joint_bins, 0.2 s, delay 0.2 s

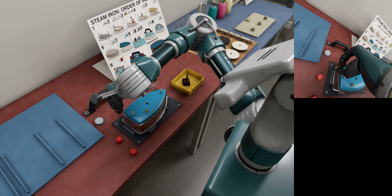R joints 109 34 -93 122 -108 102 -72, 479 -52 129, 1 0 -100, 91 -41 1, 16, tips 15 29 124, 24 61 125, 7 61 125, -10 43 56, -22 42 52. Torso joints 551. Base. Camera 113 308 707, 38 -57 -72, -83 -56 0

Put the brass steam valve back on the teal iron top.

145 135 115 139 141 128 147 3 128 129 128 127 127 128 128 128 128 128 128 128 128 128 128 127 128 128 128
